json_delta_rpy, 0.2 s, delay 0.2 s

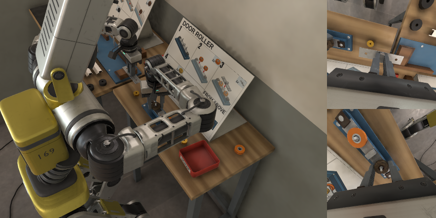R 378 68 48, 0 0 -100, -90 43 0, 37. L 372 244 97, 0 0 -100, 4 100 0, 11. Base. Camera -83 -646 970, 38 55 -74, 83 -56 1

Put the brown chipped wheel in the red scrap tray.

{"right": {"position": {"x": 0.1, "y": 0.0, "z": 5.0}, "grip": 0.28}, "left": {"grip": 0.00}}
